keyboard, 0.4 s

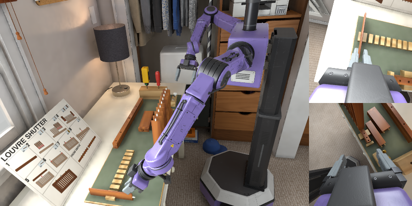R 135 544 1179, -33 77 -55, -85 1 52, 94. L -156 663 524, -62 78 13, 20 0 98, 16. Base. Camera 746, -4 50 86, 100 9 0

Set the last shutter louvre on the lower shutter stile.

-
